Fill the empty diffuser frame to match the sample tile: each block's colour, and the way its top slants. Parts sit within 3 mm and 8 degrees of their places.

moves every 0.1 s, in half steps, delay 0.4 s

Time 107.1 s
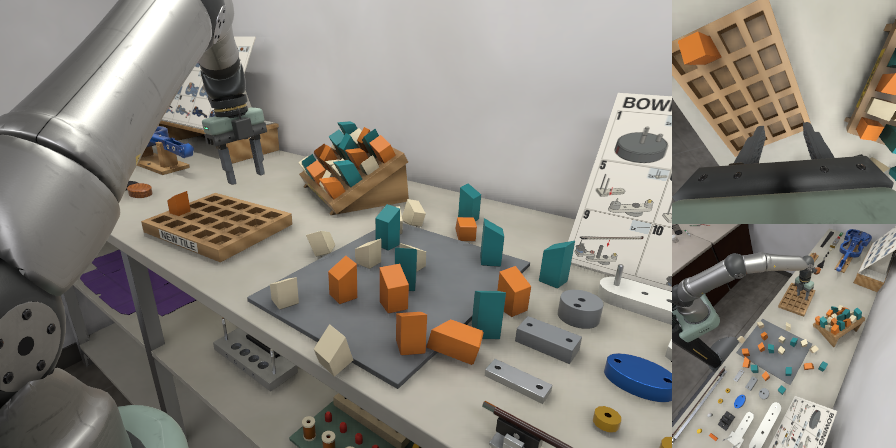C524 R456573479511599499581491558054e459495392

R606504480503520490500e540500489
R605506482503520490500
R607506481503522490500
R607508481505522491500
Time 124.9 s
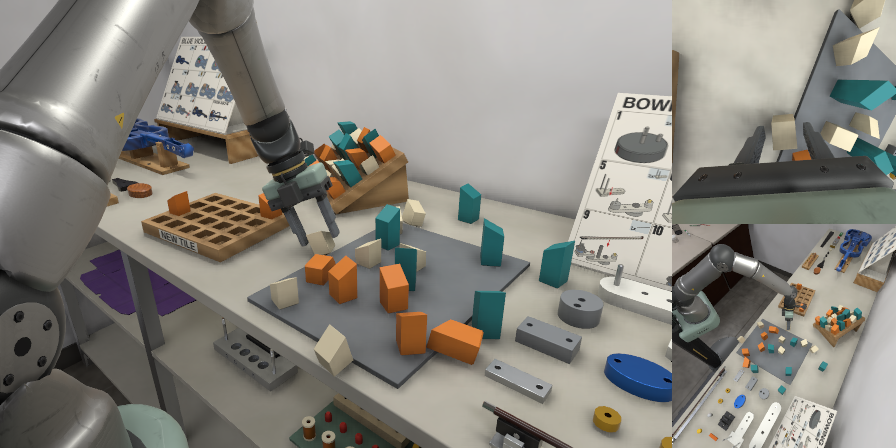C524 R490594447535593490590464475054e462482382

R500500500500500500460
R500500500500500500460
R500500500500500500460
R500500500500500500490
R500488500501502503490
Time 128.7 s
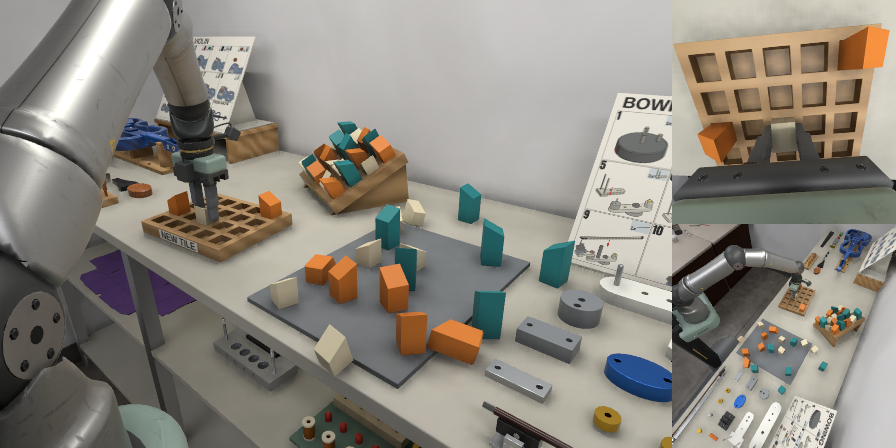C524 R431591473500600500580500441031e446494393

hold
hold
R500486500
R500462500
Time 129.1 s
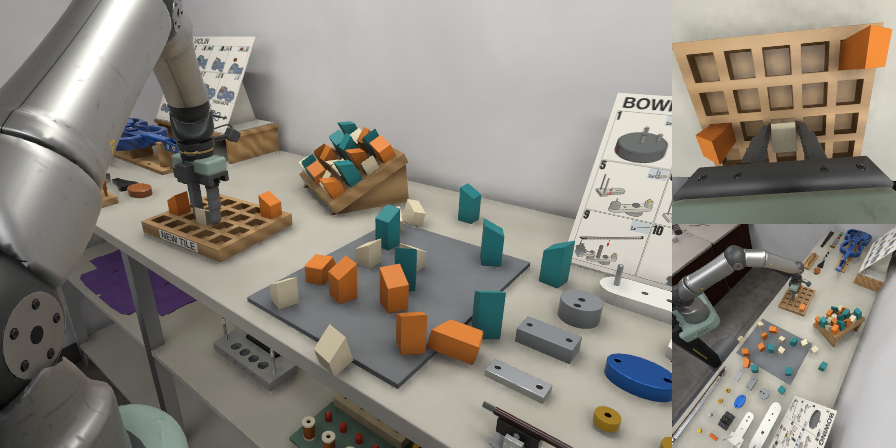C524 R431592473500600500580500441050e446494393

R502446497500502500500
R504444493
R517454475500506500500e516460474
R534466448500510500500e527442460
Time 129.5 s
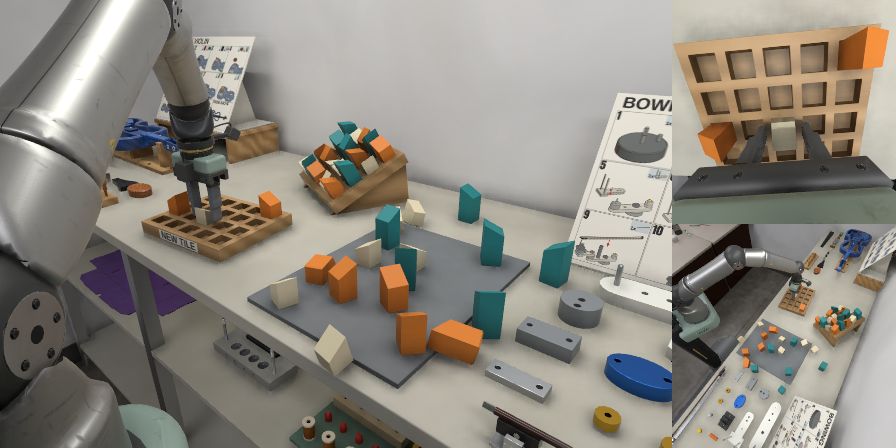C524 R431590473500600500580500441050e446494392

R549476427500512500504e530432448
R554486418500514500500
R558494413498514499500
R559496412498516499500
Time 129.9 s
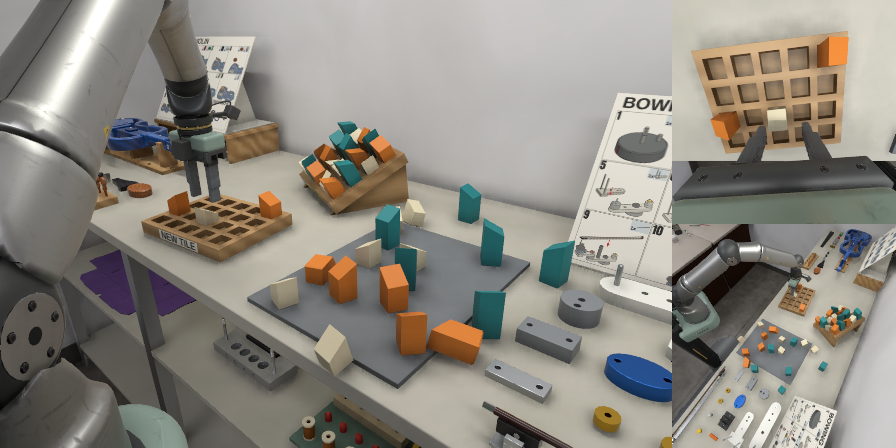C524 R434579469500600500578500438050e448486388

R559500412500516500500
R560502413500514500500
R559504414497514501500
R558506413497516501500
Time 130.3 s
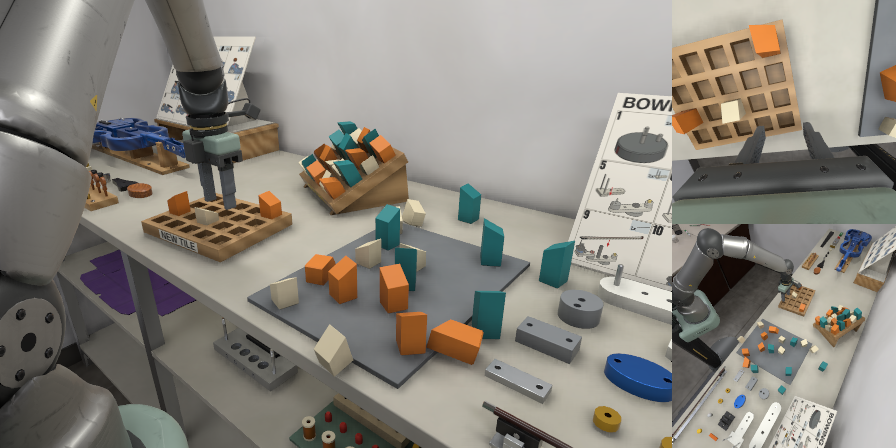C524 R446576450500600500571500430054e453472375

R558510413500516500500e520470449
R559514412500514500500e520474451
R556518415498514499500e516480458
R552522422498514499500
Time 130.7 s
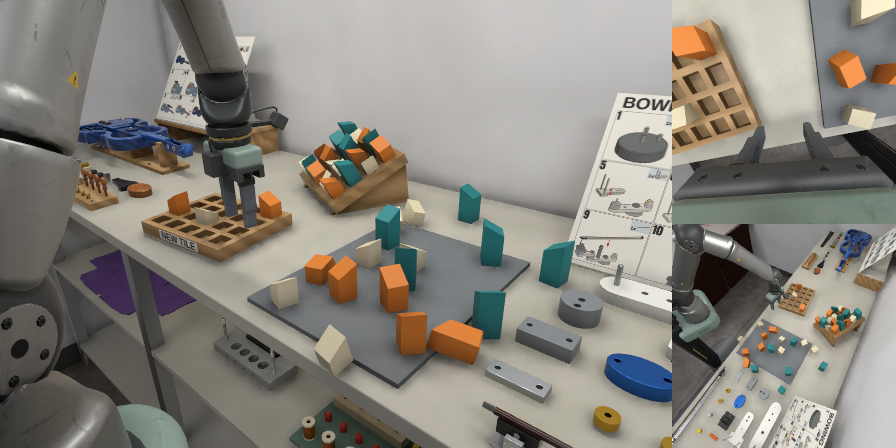C524 R459577431500600500562500422054e457462362

R544524435500512500500
R532524456500508500500
R516518474
R506508490498502499500
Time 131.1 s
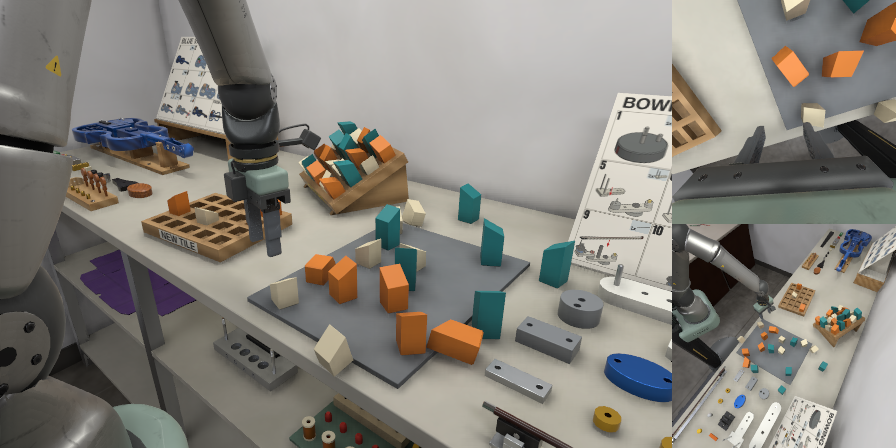C524 R472580412500600500553500415054e461456352

hold
R499500502
hold
R500512500
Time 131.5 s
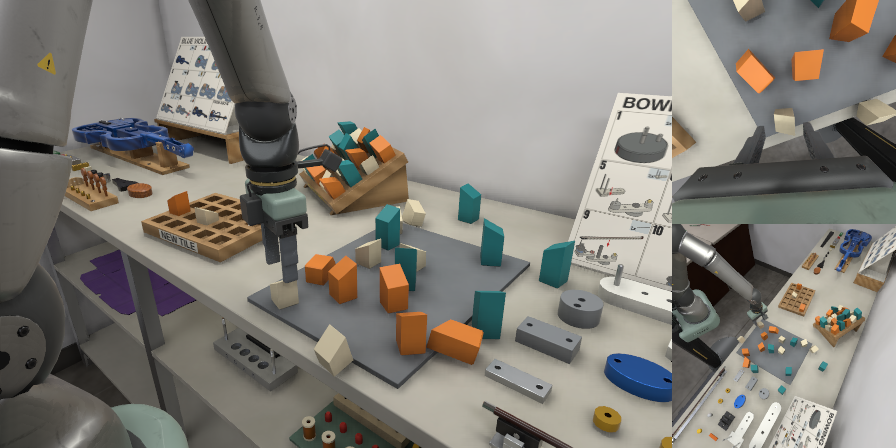C524 R478584403500600500549500413054e463455349

R500532500502500501500
R499542502
R500538500
R500526500
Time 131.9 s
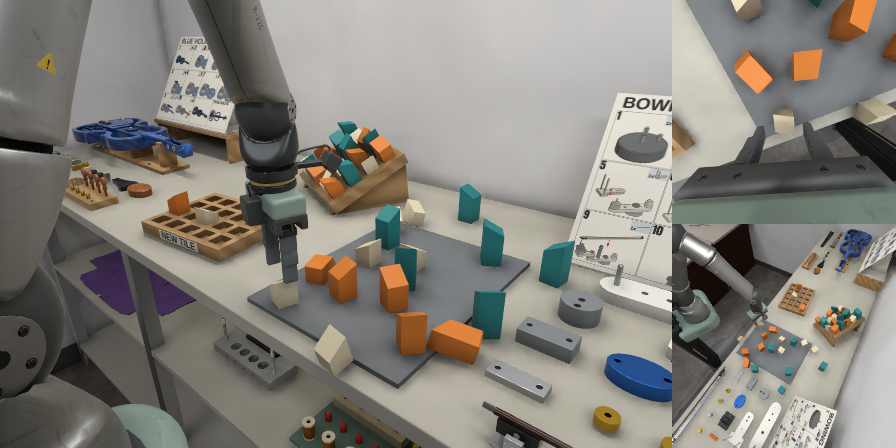C524 R477585403500600500548500413054e463455349

hold
hold
hold
R500500500500502500460
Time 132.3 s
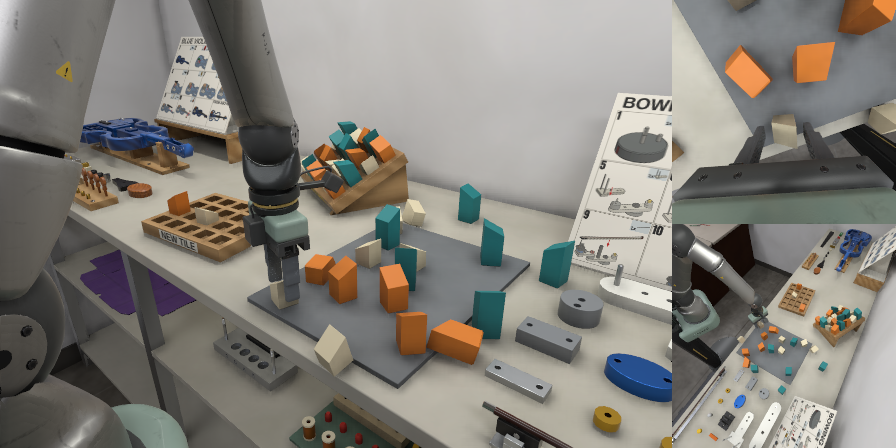C524 R477593403500600500548500412054e466458354

R500500500500502500460
R500500500500500500460
R500500500500500500490
R499486502500498500490
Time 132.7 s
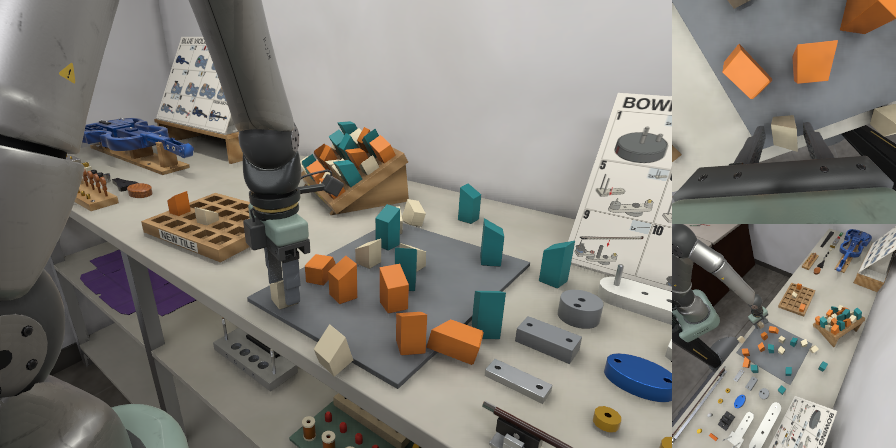C524 R478594403500600500548500412054e466459355

R498462503500496500490
R495440516500492500500
R489424538500488500500
R480426563500484500500
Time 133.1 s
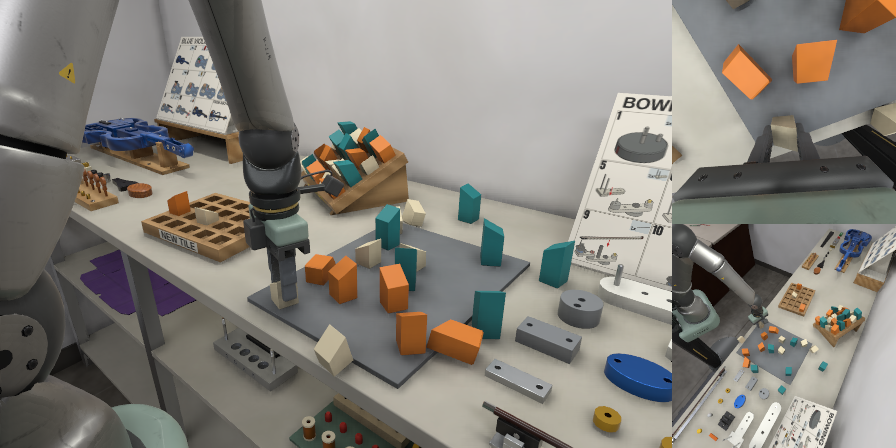C524 R477593403500600500548500412031e466459355

R473442579499482502500
R470460592497482501500
R468472598500484500500e503528549
R466482601501484498500e506534555
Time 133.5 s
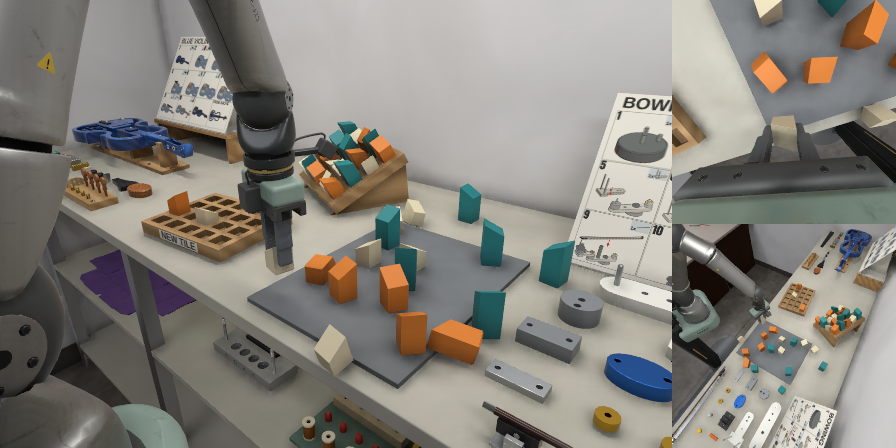C524 R476579409500600501554501416031e462455349

R468490602501484498500
R465498603502484501500
R465504603502482501500
R467510600500484500500
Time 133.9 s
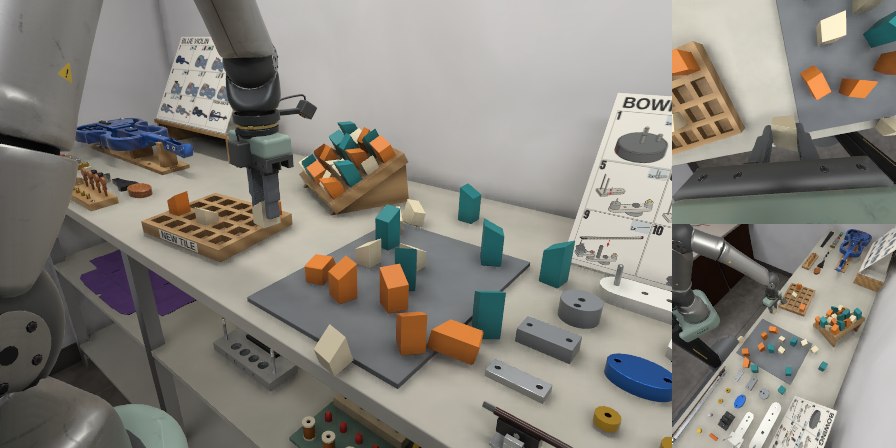C524 R469571430500600500565500424031e461458355

R471518594500484500500
R475522579503486499500
R483522555503490499500
R490514529
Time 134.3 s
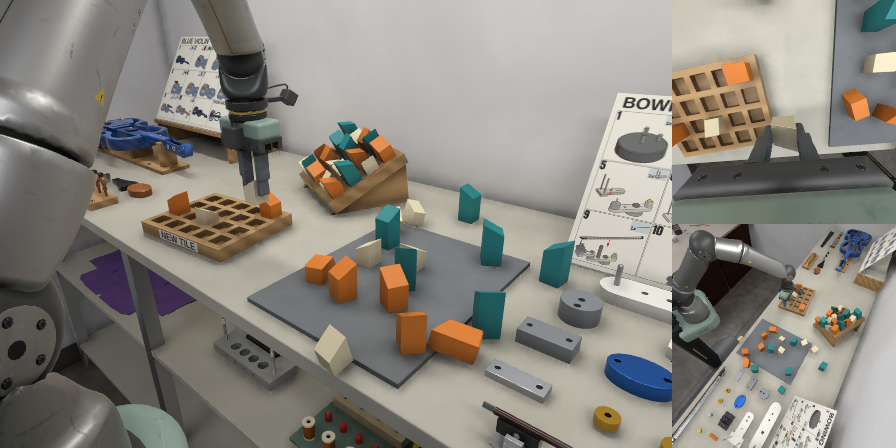C524 R461570453500600499574500433031e461469370

R498506511
hold
R500500500
hold
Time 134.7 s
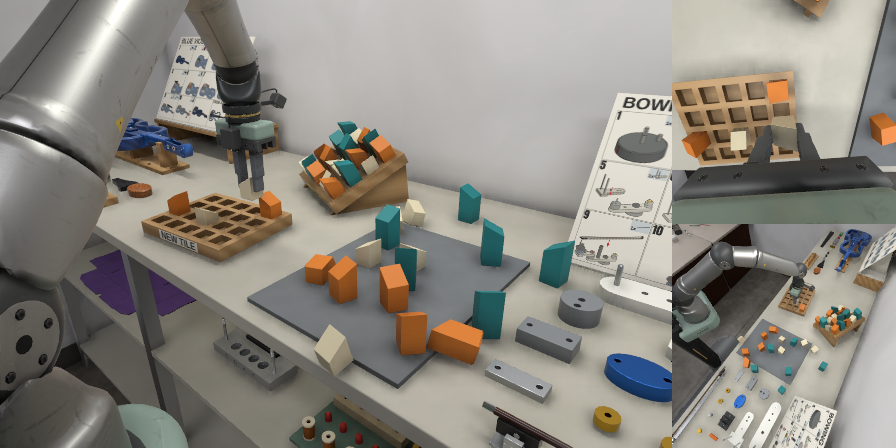C524 R456575468500600500580500440031e459482383

R498514499500498500500
R498538499
R500554500
R500554500
R500544500503500499500
